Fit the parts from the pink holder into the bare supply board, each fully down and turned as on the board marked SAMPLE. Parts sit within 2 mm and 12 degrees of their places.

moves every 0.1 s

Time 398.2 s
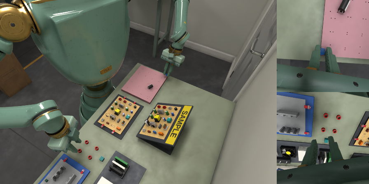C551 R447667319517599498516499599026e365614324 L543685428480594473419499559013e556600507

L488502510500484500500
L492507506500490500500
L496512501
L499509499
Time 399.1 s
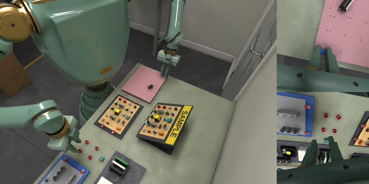C551 R447667319517599498516499599026e365614324 L540689430483594471413499549013e553601509

L501502500
L500502500
L500502500
hold
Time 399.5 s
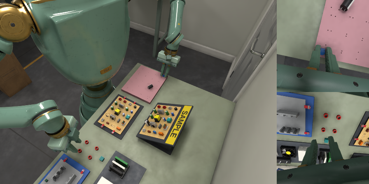C551 R447667319517599498516499599026e365614324 L540690430483594471413499548013e553602509

hold
L500501501500500500510
hold
hold
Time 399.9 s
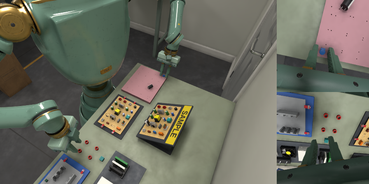C551 R447667319517599498516499599026e365614324 L540690430483594471413499548023e553602509

hold
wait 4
L500494500
L500490500499500501500
L499492501494500504500
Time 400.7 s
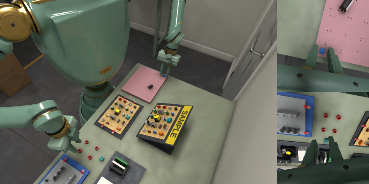C551 R447667319517599498516499599026e365614324 L540688430483594470413499549023e554599509

L498497501488500507500
L499499500485500509500
L500499500484500509500
L501499500486500507500
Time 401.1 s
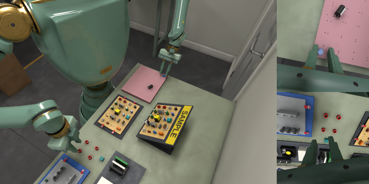C551 R447667319517599498516499599026e365614324 L539687430471583452413498549023e559588506

L502500501489500505500
L501500501489500505500e482515517
L501499501486500507500e466529528
L501498501484500508500e457537529
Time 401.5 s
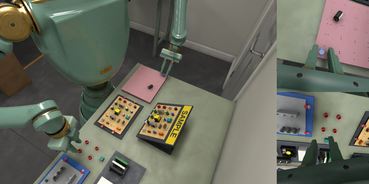C551 R447667319517599498516499599026e365614324 L540687431465571439413499549023e552594512

L500498500484500508500
L500498500485500508500
L500498500485500508500e468536504
L500499500485500508500e469537499
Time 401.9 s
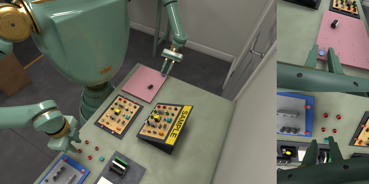C551 R447667319517599498516499599026e365614324 L541686431457550424413499549023e536609518

L500499500484500508500e473536494
L500499500484500509500e478534489
L500499500485501509500e482531486
L499500501487501507500e486526485
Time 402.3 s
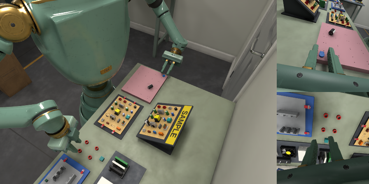C551 R447667319517599498516499599026e365614324 L541686431452524416413499549023e526624514

L499502500493500504500e490517489
L499503500498500501500e494509494
L500502500
hold
